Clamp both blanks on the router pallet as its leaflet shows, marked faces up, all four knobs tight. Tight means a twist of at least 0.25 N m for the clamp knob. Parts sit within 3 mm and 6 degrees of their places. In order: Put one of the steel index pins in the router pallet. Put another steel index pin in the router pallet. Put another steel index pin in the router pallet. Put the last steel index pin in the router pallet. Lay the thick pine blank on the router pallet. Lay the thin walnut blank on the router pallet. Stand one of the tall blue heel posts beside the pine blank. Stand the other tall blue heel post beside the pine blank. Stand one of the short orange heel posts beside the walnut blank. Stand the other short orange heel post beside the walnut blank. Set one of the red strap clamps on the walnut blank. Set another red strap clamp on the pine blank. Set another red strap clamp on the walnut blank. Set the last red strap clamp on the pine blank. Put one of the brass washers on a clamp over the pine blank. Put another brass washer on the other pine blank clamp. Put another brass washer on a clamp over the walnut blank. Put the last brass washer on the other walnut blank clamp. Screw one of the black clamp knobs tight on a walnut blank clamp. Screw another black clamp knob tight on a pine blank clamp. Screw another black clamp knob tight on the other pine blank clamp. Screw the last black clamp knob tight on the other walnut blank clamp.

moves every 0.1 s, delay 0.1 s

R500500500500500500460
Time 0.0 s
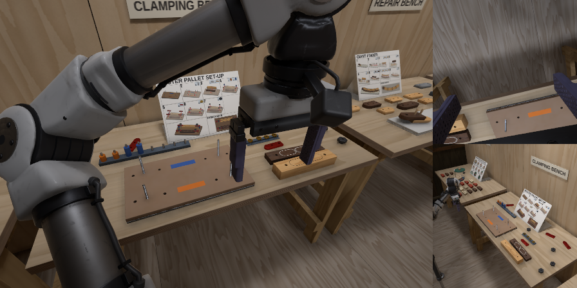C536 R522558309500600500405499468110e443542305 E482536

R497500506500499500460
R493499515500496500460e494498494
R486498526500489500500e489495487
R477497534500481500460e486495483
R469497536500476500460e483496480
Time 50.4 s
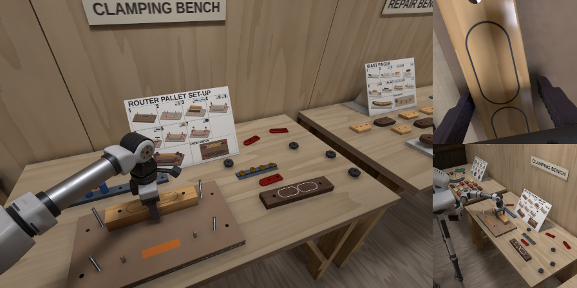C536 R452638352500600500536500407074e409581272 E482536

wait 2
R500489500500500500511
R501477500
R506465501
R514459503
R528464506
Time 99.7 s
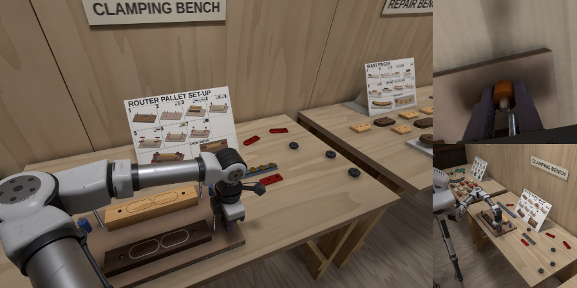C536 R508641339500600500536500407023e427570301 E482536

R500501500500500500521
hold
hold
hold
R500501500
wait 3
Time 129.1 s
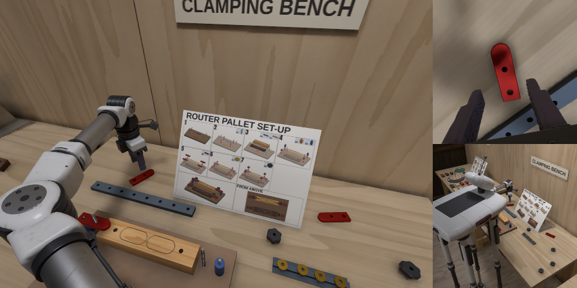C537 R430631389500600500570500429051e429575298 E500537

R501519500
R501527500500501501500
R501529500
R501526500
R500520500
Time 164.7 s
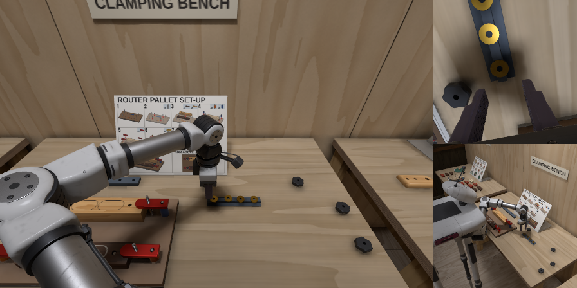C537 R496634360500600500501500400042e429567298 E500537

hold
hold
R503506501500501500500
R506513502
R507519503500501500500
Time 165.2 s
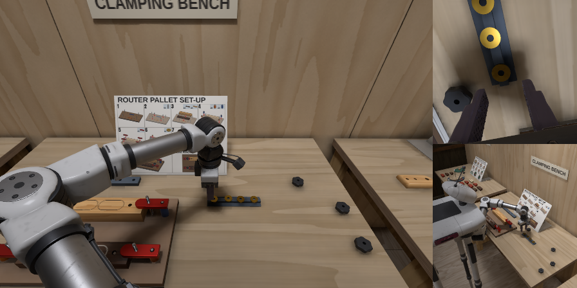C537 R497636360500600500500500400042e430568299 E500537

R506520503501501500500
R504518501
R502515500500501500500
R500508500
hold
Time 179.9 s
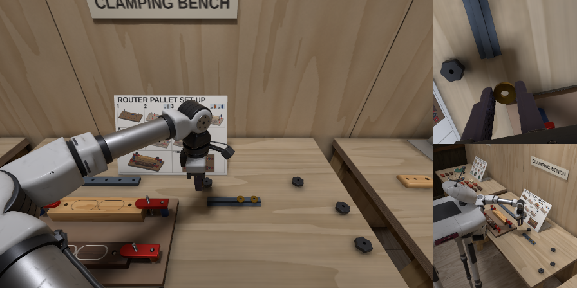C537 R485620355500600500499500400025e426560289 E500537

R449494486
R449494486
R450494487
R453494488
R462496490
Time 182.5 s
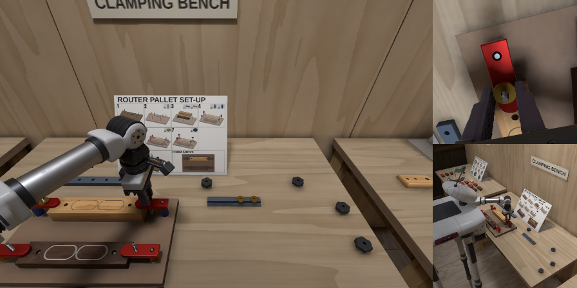C537 R451626345500600500499500400025e414566262 E500537

hold
R500500500
hold
R500500500500500500517
hold
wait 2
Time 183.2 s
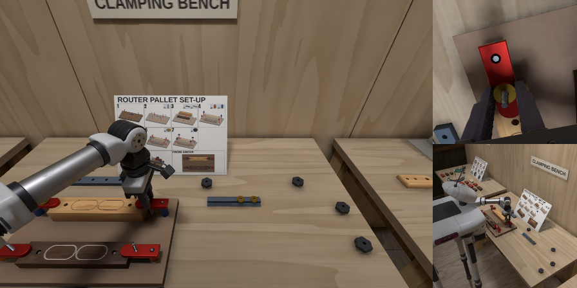C537 R451627345500600500499500400025e414567262 E500537

hold
hold
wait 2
R500488500
R503477501
R514472503
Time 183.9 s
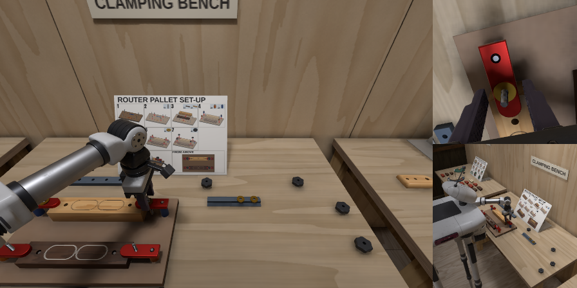C537 R451624345500600500499500400042e414565262 E500537

R529475506
R542488508
R550504510
R553513510
R552516510
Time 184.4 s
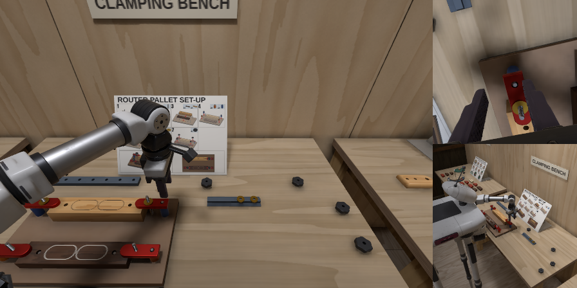C537 R468617348500600500499500400042e418560273 E500537

R552517510
R552517510
R552516511
R552516510
R551516510
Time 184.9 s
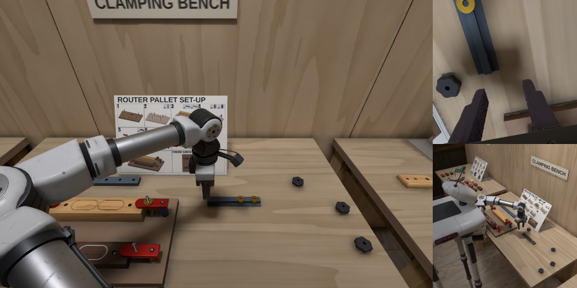C537 R496626354500600500499500400042e428561294 E500537

R547515510
R537512508
R526508505
R514504502
hold
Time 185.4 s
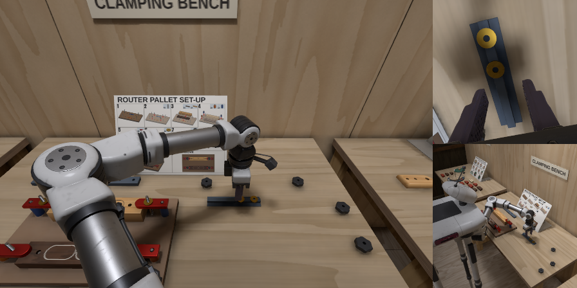C537 R518633358500600500499500400042e442564310 E500537

R500500500
hold
R500501500
R501507502
R502513505
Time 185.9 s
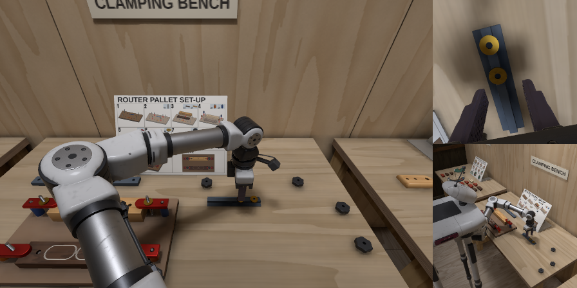C537 R520634358500600500499500400042e443565311 E500537

R503518506500499500500
R503521506
R502519503
R500515501e498512501
R500508500e498508500
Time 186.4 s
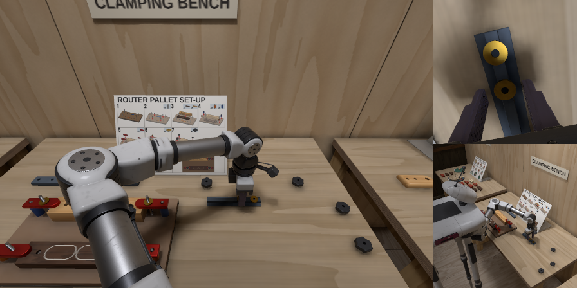C537 R521644361500600500500500400042e445569314 E500537

hold
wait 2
R500500500500500500460
R500500500500500500460
R500500500500500500460
hold
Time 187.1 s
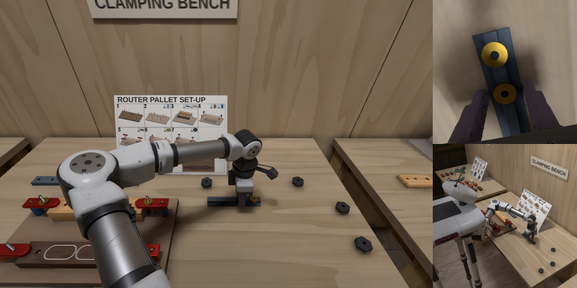C537 R521645361500600500500500400038e444571314 E500537

R500500500500500500469
hold
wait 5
R500489500
R499478500
R493468498
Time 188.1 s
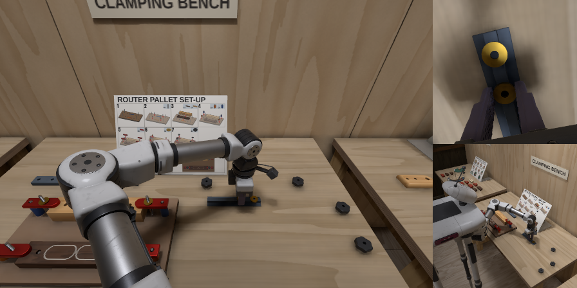C537 R521643361500600500500500400025e444570314 E500537

R487464496
R485471495
R485481495499500500500
R491491497
hold
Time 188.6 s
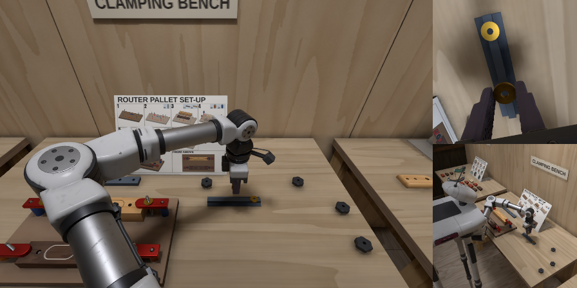C537 R515628359500600500500500400025e440563308 E500537

R500500500
hold
R498499500
R491495497
R481490494
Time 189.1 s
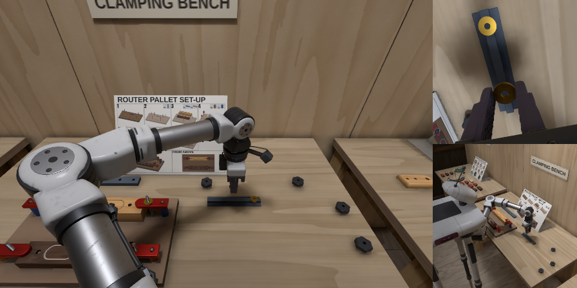C537 R513627358500600500500500400025e438562306 E500537

R467486489
R457486486
R451488484
R448491484
R448493483
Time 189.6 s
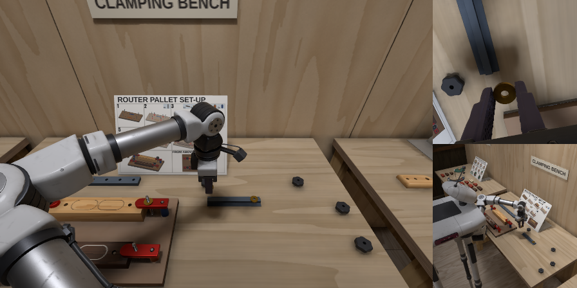C537 R493620352500600500500500400025e427560292 E500537

R448494483
R448495483
R448496483
R448495483
R448494483
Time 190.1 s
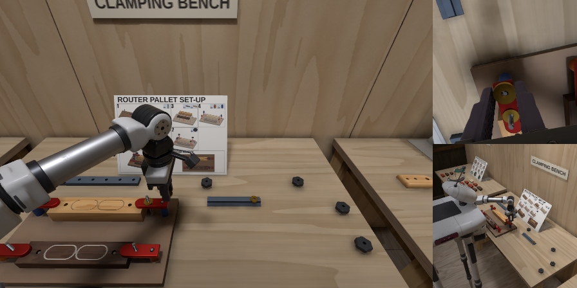C537 R462617342501600500500500400025e415562263 E500537

R448495484
R448495484
R448495483
R448495483500500501500
R448495483
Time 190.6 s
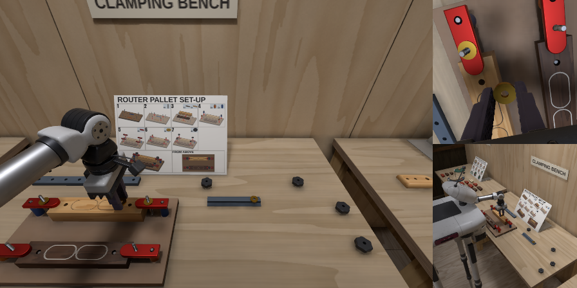C537 R436615333501600500500500400025e413564248 E500537

R448495483
R448495483
R448495483
R448496484
R447499483
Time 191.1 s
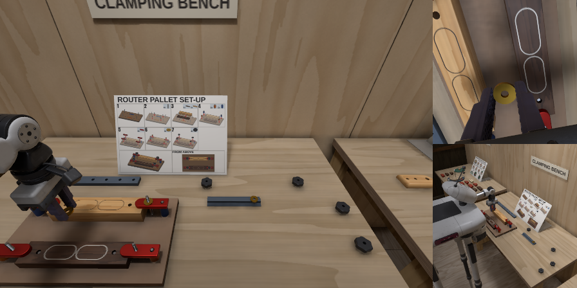C537 R408612324501600500500500400025e413566235 E500537

R448503483
R449508484
R451512485
R455516486
R465515489
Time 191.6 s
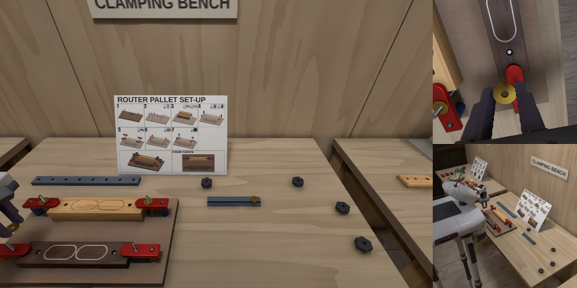C537 R380616315501600500500500400025e413569231 E500537

R477512492
R488507496
hold
hold
hold
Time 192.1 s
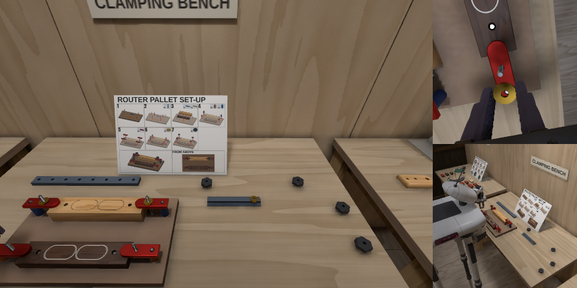C537 R372620312500600500500500400025e412572232 E500537

hold
hold
R504502500
R508505500
R509507499
R507507499
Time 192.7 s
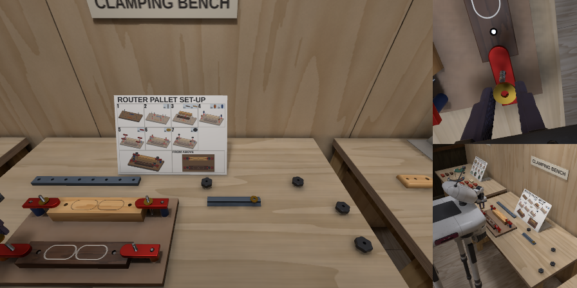C537 R374621313500600500500500400025e412572231 E500537

R504507500
R501508502
R499509502
R498508502
R499505501
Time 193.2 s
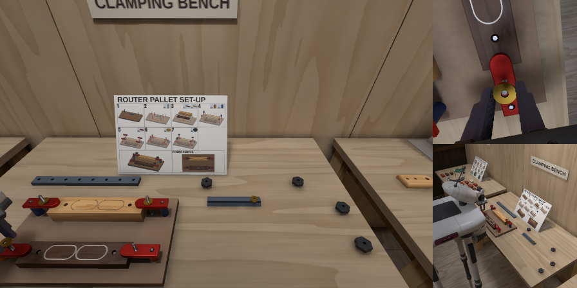C537 R375626313500600500500500400025e412574230 E500537

hold
R500500500
hold
R500501500
R500505500
R500510500
R500512500
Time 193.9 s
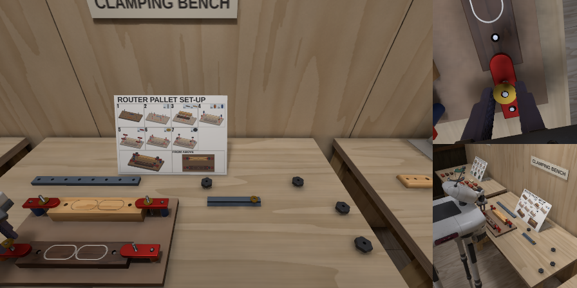C537 R375627313500600500500500400025e412575230 E500537

R500511499
R500507499
hold
hold
hold
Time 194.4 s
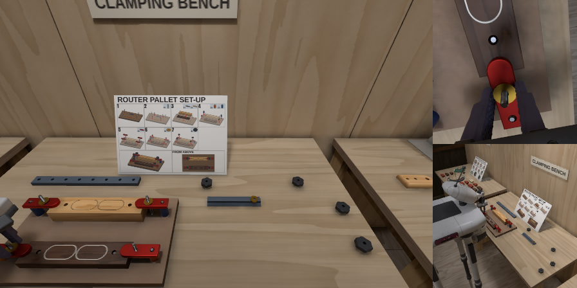C537 R375632313500600500500500400025e412577230 E500537

R500500500500500500517
hold
hold
hold
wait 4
R500488500
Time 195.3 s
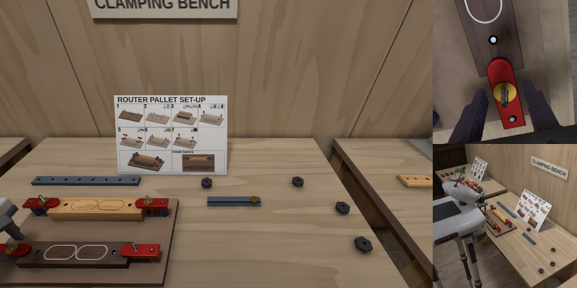C537 R375632313500600500500500400042e412577230 E500537

R502476501
R512468504
R525467507
R538475511
R548487514
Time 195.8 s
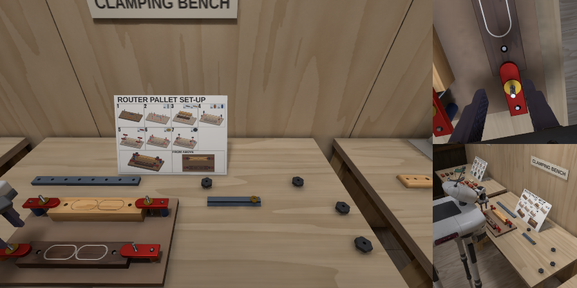C537 R382618315500600500500500400042e412571230 E500537

R552496515
R553499515
R554500516
R554500516
R553500515
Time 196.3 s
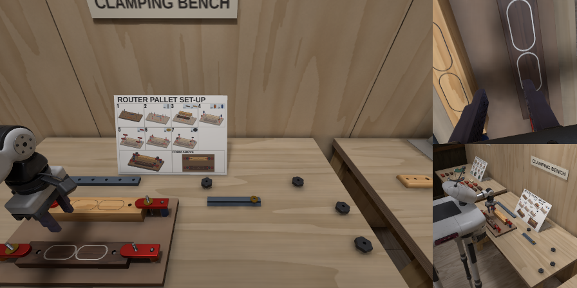C537 R414616324500600500500500400042e413567234 E500537

R553500515
R553500516
R553500516
R553500515
R553500515
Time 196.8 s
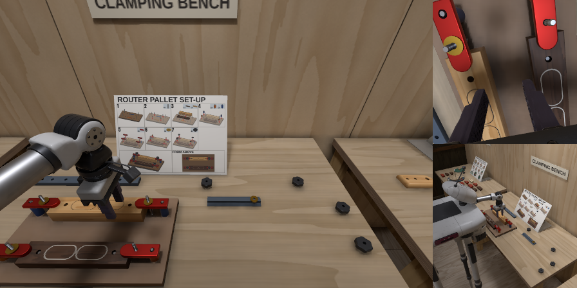C537 R439616332500600500500500400042e412564244 E500537

R553500515
R553500515
R553500515
R553500516
R553500516
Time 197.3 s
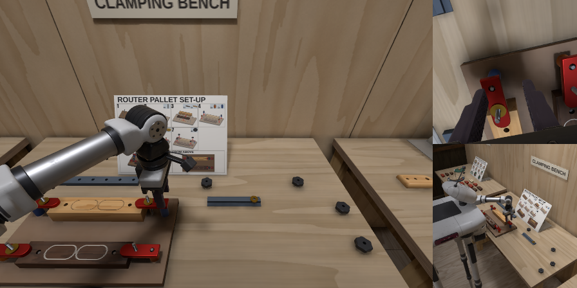C537 R468616340499600500500500400042e415560263 E500537

R553500515
R553501515
R553503515
R553507515
R552511515
